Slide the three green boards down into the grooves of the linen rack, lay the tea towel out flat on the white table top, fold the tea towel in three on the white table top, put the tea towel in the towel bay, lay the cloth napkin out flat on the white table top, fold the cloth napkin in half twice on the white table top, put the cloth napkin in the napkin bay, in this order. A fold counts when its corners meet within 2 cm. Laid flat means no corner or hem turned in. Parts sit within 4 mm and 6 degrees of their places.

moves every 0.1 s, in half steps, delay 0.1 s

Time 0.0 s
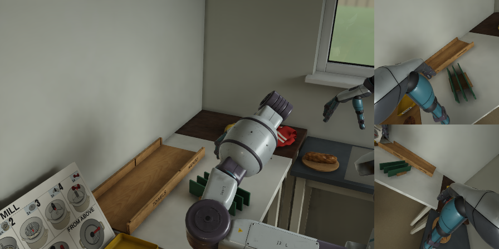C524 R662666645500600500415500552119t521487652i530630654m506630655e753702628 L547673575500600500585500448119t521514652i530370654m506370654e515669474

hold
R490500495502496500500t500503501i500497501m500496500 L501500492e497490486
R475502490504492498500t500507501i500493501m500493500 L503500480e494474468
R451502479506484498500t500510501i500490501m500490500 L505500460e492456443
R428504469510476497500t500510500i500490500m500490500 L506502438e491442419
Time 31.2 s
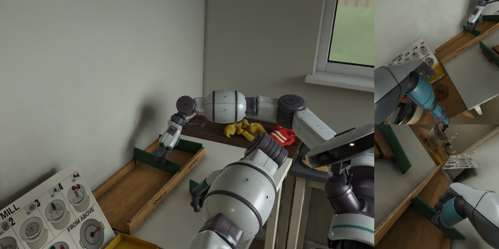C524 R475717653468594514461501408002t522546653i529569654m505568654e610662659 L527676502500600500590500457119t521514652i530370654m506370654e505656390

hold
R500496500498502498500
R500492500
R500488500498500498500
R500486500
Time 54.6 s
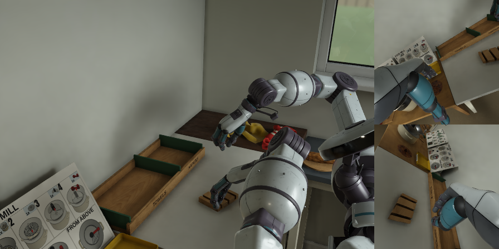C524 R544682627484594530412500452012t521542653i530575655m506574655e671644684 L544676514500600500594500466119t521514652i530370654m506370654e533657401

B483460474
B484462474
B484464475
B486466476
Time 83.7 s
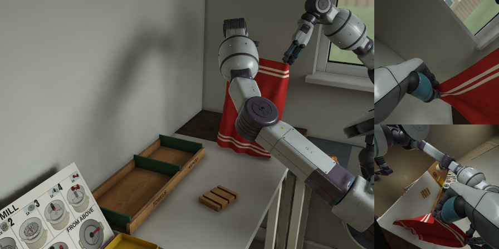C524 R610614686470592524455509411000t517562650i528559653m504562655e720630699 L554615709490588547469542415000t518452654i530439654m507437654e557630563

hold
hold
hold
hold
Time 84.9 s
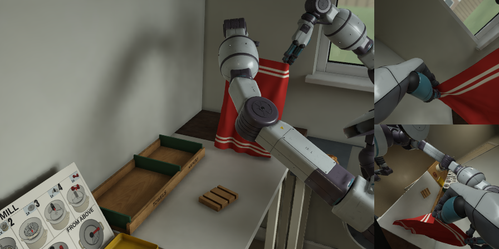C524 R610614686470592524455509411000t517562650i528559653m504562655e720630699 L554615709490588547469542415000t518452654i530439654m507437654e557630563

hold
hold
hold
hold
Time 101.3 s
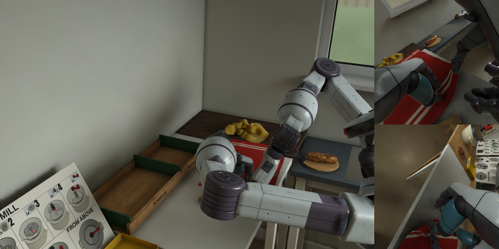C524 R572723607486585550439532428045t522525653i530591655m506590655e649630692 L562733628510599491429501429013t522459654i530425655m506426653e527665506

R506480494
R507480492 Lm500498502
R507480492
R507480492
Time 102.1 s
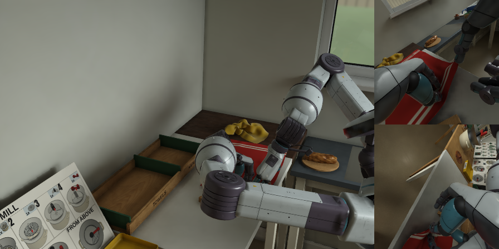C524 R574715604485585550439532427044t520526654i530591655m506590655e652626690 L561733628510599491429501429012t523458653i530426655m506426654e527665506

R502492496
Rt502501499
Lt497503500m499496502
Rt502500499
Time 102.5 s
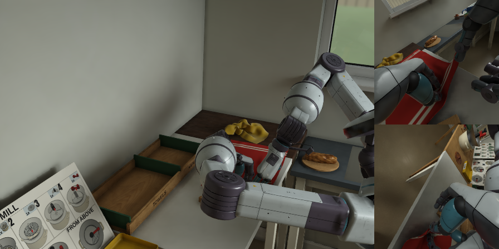C524 R575714604485585550439532427044t520526654i530591655m506590655e652625690 L562733628510599491429501429012t521458653i530426654m506426654e527665506

hold
Lt499502500i501499500
hold
Rt502501500
Lt500501501i500498500
hold
Rt502501500 Lm500495502
Lt501501500i500499501
Rt502500500i500501500m500501500
R500500500t502495500i500504500m500504500
Rt502491500i500507500m500508500
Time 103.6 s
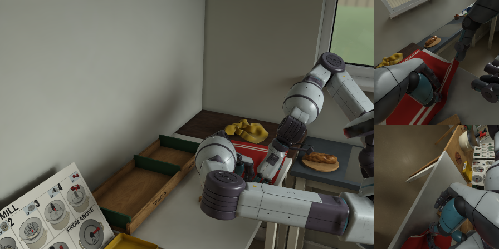C524 R575714604485585550439532427045t521525653i530591655m506591655e652625690 L562733628510599491429501429013t521459653i530425655m506425654e527665506

R500500502t502487500i500510500m500510500 Lm499495502
R500500502t502484499i500511500m500511500 Li499499500
R500500502t502482499i500511500m500510500
R500502502t502481498i500510500m500510500 Lt500501501
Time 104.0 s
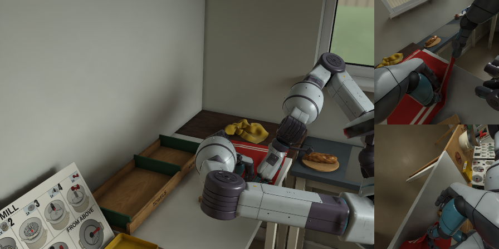C524 R575715604485585550439532427077t522508653i530605655m506605655e653625691 L562733628510599491429501429014t521459653i529424655m506425654e527665506

R500502504t501481498i500510500m500511500e496506504
Rt501481498i500511500m500511500
R500500504t501482498i500511500m500511500 Li500501500
Rt502484497i500507501m500510500 Lt500499500
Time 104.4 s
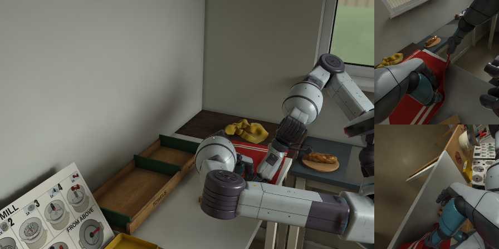C524 R574715605485585550439532427109t521491652i530620655m506619655e653627692 L562732628510599491429501429015t521460654i529423655m506425654e527665506

R500500502t503482494i500506500m500510500 Li501502500
R500500502t502489495i500507498m500508499
R498502504t499504501 Li500501500
R496502506t499510504
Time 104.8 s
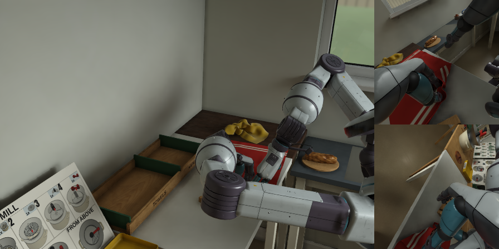C524 R575715605485585550439532428119t523477648i530626655m506630654e653627692 L562733628510599491429501429014t521459654i530425655m506424654e527665506

R496504506t499509504
R498504506i500504499
Rt499502501 Lm500497503
R500502504 Lt500500499
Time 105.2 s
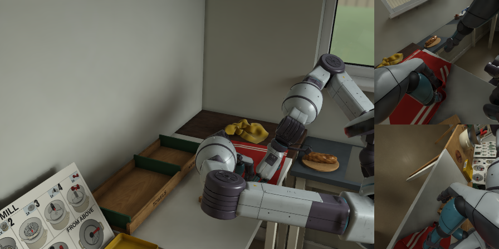C524 R574716606486585550439532428119t522485652i530628654m506631654e653627692 L562733628510599491429501429014t521459654i530425655m506424654e527665506

hold
R498502502
hold
Lm500496502
hold
L498506500t500503500i500497500m500493501
L498502500t500506500i500493500m500489501
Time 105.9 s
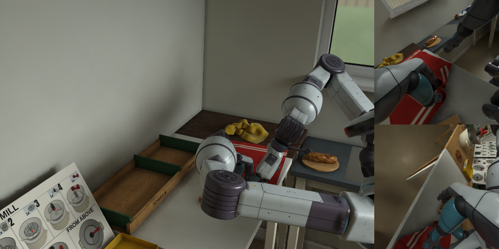C524 R574716606485585550439532428119t522486652i530630654m506631654e653627692 L562732628510599491429501429014t521459653i530425655m506425655e527665506

L498492500t500508500i500491500m500485501
L498480502m500486501
L498470502m500494500
L494464502500498502500m500504499
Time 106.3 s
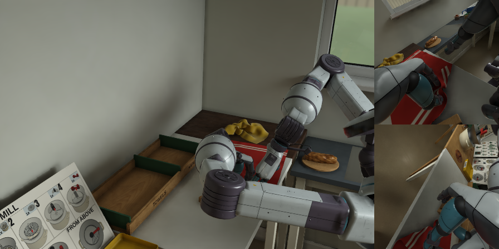C524 R574716607486585550439532428119t522486652i530630654m506631654e653627692 L561730628510599491429501429034t521467653i530416655m506409656e527664506

L490466501502496502500m500506499
L488472503504496502500m500505499e503482492
L488480503502496502500
L490486503502498502500
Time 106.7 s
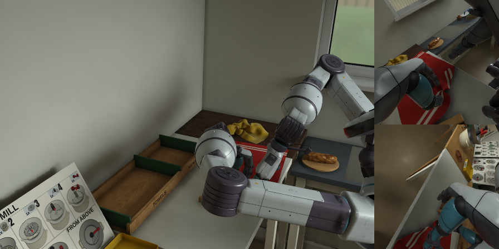C524 R574716606486585550439532428119t522486652i530630654m506631654e653627692 L559724629509599493431501428032t521468653i530416655m506415654e527661505

L492490503
hold
hold
hold
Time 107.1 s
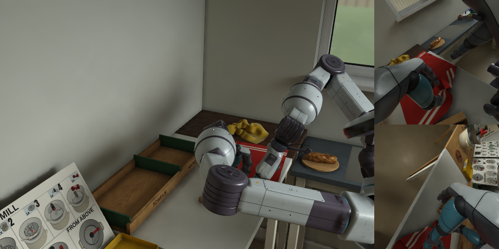C524 R574716607486585550439532428119t522486652i530630654m506631654e653628692 L558722629508599493431501427032t521468653i530416655m506415654e528660505

R505494510498498500500t500505501i500495501m500496500 Lt500504500i500497500m500497500
R513488521494498500500t500508501i500491501m500493500 Lt500506500i500494500m500494500
R524476538490496501500t500511501i500490500m500490500
R533470552486494501500t500511501i500490500m500490501 L502498500500498502500
R538466563484494501500t500509501i500490500m500490501 L502496502498494502500
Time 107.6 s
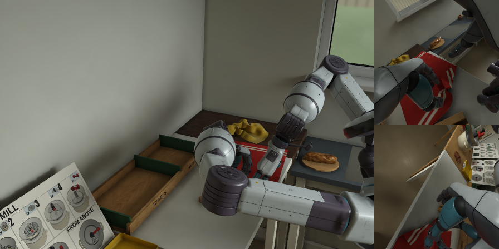C524 R576714610485587547440530426108t522493653i530620655m506623654e661630696 L558722629508599493431501427042t521473653i530411655m506410654e528660505

R540468565482494501500i500490500m500489500e617558550 L504494504498488502500
R542472567482494499500t499502498i500490500m500489500 L504494506496478504500
R541480569482494499500t499505499i500490500m500489500 L506492506496472506500
R541488571484494499500t500508500i500489500m500490500 L508492507494468506500
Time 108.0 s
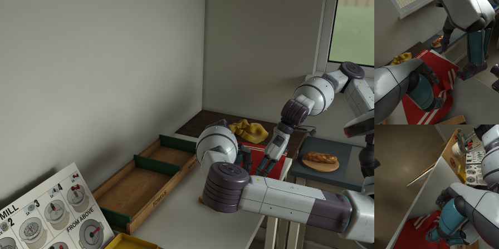C524 R584707623482592535444520420085t522503654i530607654m506609655e685640706 L558721630507599492438498422043t521473653i530410655m506409654e528656504

R541494571486496497500t500510500i500489500m500489500e599570519 L508490507494464506500e516444497
R539500573486496495500t500511500i500490500m500489500 L507492509494464506500
R539502575488496495500t500510500i500495500m500495500 L510494507494464506500
R535500575490496495500t500510500i500497500m500495500 L510494507496464506500e518448503
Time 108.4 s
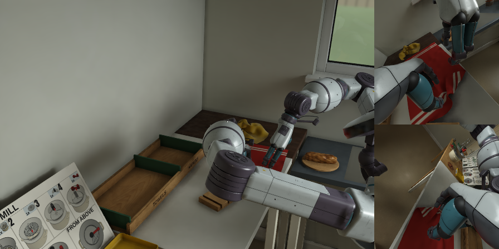C524 R593706638482596523448511415057t521516653i530592655m506594655e710657711 L560720631506599488461491408043t521474653i530410655m506409654e532643504

R533502574490496493500t500501500i500498500m500498500 L508496505493464508500e514462505
R531502574490496493500t501508499i500492499m500494499 L508496507493464508500e509474509
R529504576490496493500t500501500i501500500m500499500 L508500507494464506500e507482511
R527504578490496495500t500504500i500502500 L510498507494464506500e507484511
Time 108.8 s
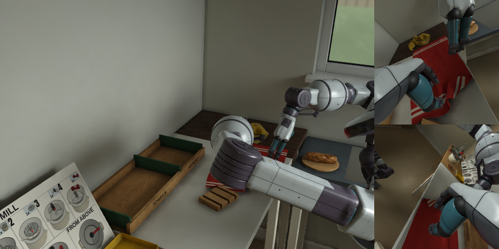C524 R600706653484597516451506413044t522524653i530586654m506589654e723665710 L561719632505599485487486402043t521474653i530410655m506409654e535637506

R527508576490496495500 L510498505493464508500e507488515
R523508570492496495500 L510498505493464508500e505492516
R520506559494496496500 L510498507494464506500e503496520
R513506543494498496500 L508500505494464504500e500504524
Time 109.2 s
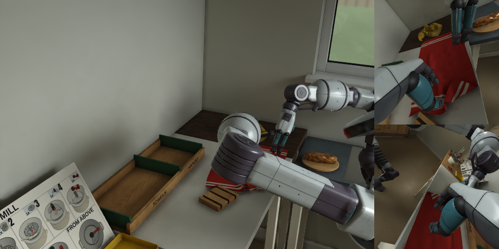C524 R604707666485599509453501411045t522525653i530590654m506590655e728670710 L563718633505598482509482402043t521474653i530410655m506409654e535636508

R508506529 L506502504492464501500e496512524
R505504514 L506502504490466499500e494522526
R502500504 L508504505490466495500e492526528
L510508503490466493500
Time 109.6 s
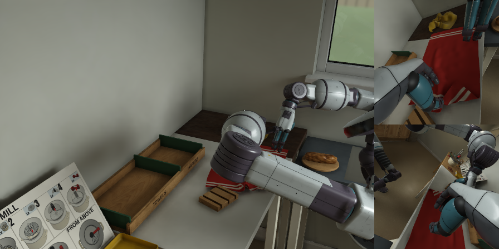C524 R607708673487599506454499411044t522525653i530590654m506590655e731672709 L565719634510597478536476410043t521474653i530410655m506409654e534640514

R498498500 L508506503490464495500
L508512501488464495500
L508510503490466493500
L508514501490466493500
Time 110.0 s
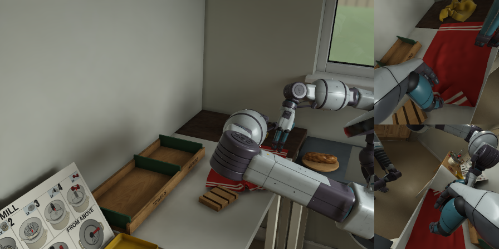C524 R607708673487599506454500411044t522525653i530590654m506590655e731671709 L567720634519595475554469422043t521474653i530410655m506409654e535639518

L508514499490466493500
L508512499490468495500e510488525
L508510501492474495500
L506508500494480498500
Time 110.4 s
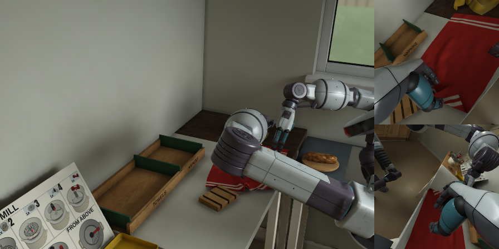C524 R606708673487599506454500411044t522525653i530590654m506590655e731671709 L569722634530592475569461439043t521474653i530410655m506409654e536638522

L504506500496486498500
hold
hold
hold
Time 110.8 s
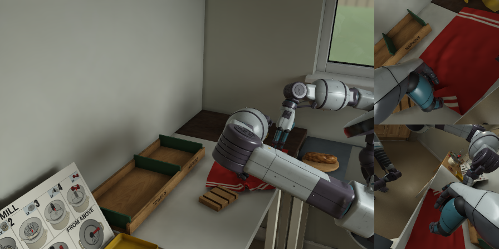C524 R607708673487599506454500411044t522525653i530590654m506590655e731672709 L570724634534591476574458448043t521474653i530410655m506409654e537637525

L500504500
L500508498
L500516498
L502520498
L506522496e500504504
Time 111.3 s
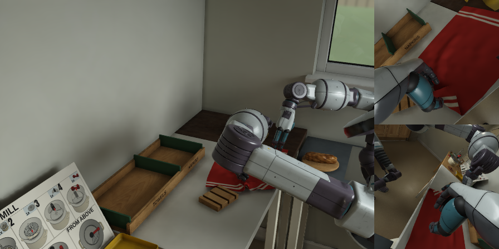C524 R607708673487599506454500411044t522525653i530590654m506590655e731672709 L570726634534591476574458447043t521474653i530410655m506409654e536638525

L509518493
L513512489
L517506487
L519502487
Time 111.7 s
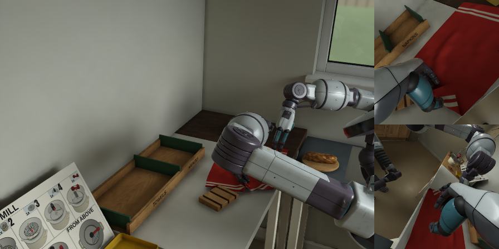C524 R607708673487599506454500411044t522525653i530590654m506590655e731672709 L571729632534591476574458447043t521474653i530410655m506409654e536639525

L517500489
L513500491
L508500495
hold
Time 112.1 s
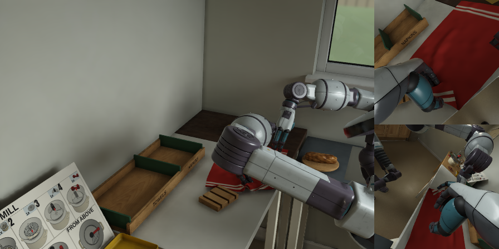C524 R607708673487599506454500411044t522525653i530590654m506590655e731672709 L575729630534591476574458447043t521474653i530410655m506409654e536638524

hold
L500500500
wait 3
L500500496498504500500
L503500492498512500500
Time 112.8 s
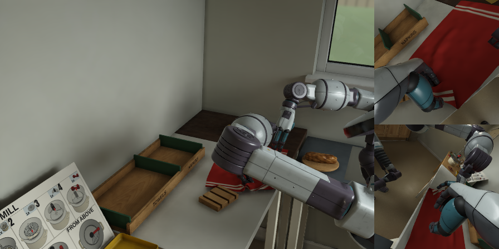C524 R607708673487599506454500411044t522525653i530590654m506590655e731672709 L575729630534591476574458447043t521474653i530410655m506409654e536638524

L505500488500520500500e497502488
L505500482500526498500
L503500478498530498500
L504500476498534498500
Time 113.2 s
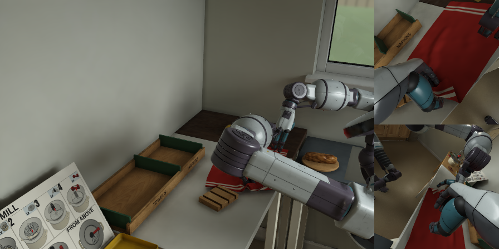C524 R607708673487599506454500411044t522525653i530590654m506590655e731672709 L576729626530590469563457436043t521474653i530410655m506409654e535640521

L504500476500534498500e493508478
L504500474500534498500
L502498472500534500500
L502498472498534500500
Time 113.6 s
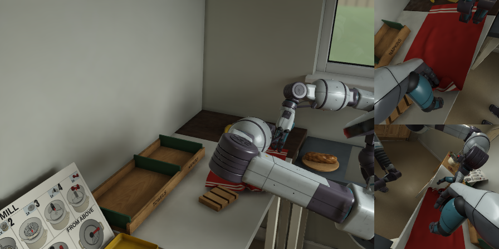C524 R607708673487599506454500411044t522525653i530590654m506590655e731672709 L576729621523590464548457424043t521474653i530410655m506409654e534641517

L500498472498532500500
L500500470500532500500
L500500466500534500500e494510470
L500498464500532498500
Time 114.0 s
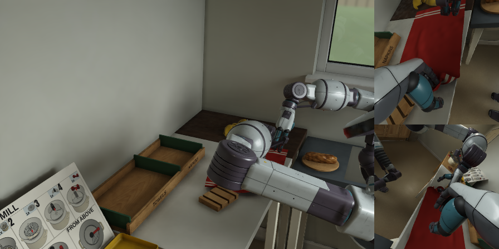C524 R607708673487599506454500411044t522525653i530590654m506590655e731672709 L576729614512590459526457414044t521474653i530410655m506409654e532644510

L498498466498530498500
L498500468498526500500
L498500476500518500500
L499498484500512500500
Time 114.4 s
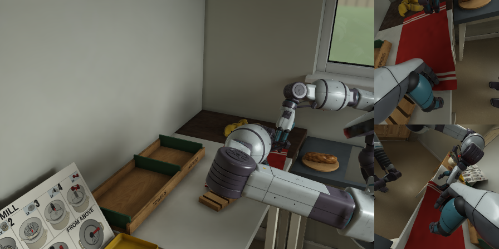C524 R607708673487599506454500411044t522525653i530590654m506590655e731672709 L576729608505590457511456411044t521474653i530410655m506409654e531646505

L501498492
hold
L500500500
hold
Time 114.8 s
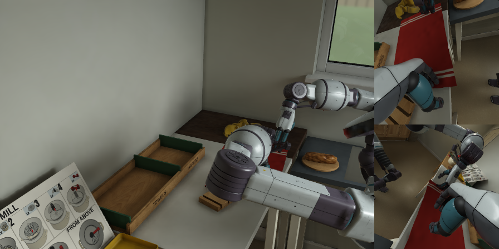C524 R607708673487599506454500411044t522525653i530590654m506590655e731672709 L576728607504590457508456410044t521474653i530410655m506409654e531647503

hold
L500500500500502500500
L498500502500504500500
L494498504500508500500e500498500
L486494505502516500500
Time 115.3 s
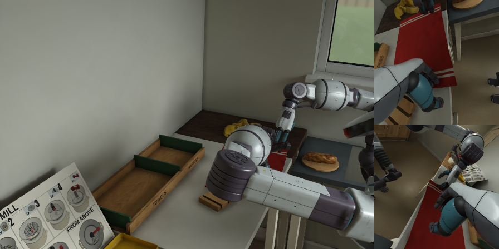C524 R607708673487599506454500411044t522525653i530590654m506590655e731672709 L575728607503590457506457410044t521474653i530410655m506409654e531647503

L477492509502524500500
L469492510502530498500
L465494512502534498500e494516496
L463496512502534500500
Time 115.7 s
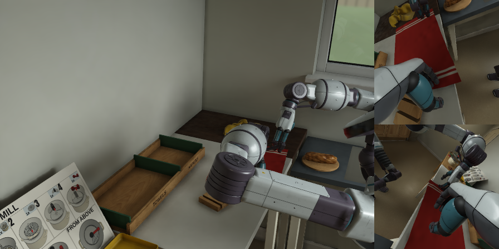C524 R607708673487599506454500411044t522525653i530590654m506590655e731672709 L570727609496591458490458410044t521474653i530410655m506409654e530649503

L463496512502534500500
L461498511502534500500
L461502511504534498500
L461502511504532498500
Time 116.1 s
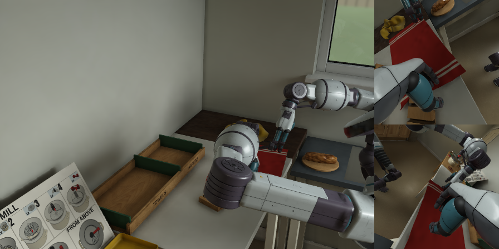C524 R607708673487599506454500411044t522525653i530590654m506590655e731672709 L561726612485592463466460415044t521474653i530410655m506409654e529654502

L461506509502530498500e496518504
L463506508502528498500
L468508504502526500500
L472510498502520500500
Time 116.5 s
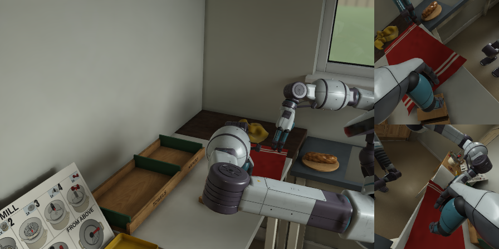C524 R607708673487599506454500411044t522525653i530590654m506590655e731671709 L554727613480593468450462422044t521474653i530410655m506409654e528657502

L474506494502516500500
L477506488500510500500
L479504483500506500500
L481502483
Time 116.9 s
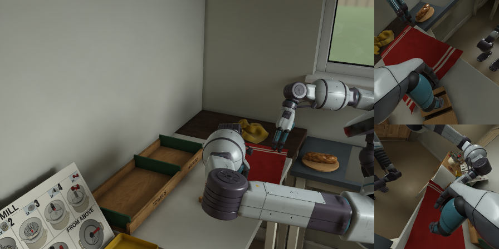C524 R607708673487599506454500411044t522525653i530590654m506590655e731671709 L549729612477593471443463427044t521474653i530410655m506409654e527661501

L485502487
L491500491
Lm500501500
hold
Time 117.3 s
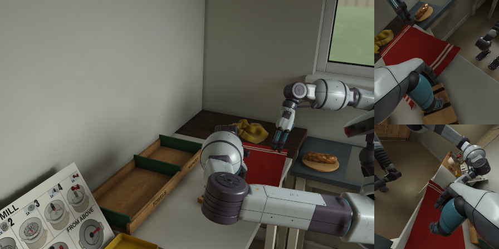C524 R607708673487599506454500411044t522525653i530590654m506590655e731671709 L546729609477593471442463427044t521474653i530410655m506409654e527662498

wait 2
L498500502500502500500
L498500506500504500500
Re500502500 L495500508500506500500m499501500e501494508
L495500508500506500500
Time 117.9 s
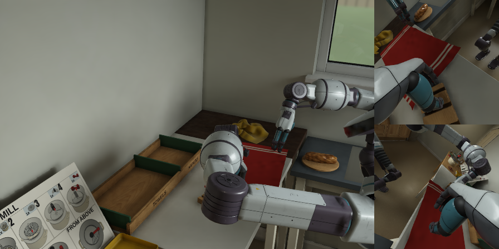C524 R607708673487599506454500411044t522525653i530590654m506590655e731671709 L546729610476593471441463428044t521474653i530410655m506410654e527662498

L491498507500506500500
L489498507500506500500
L485500509500504500500m501500500
L485502509
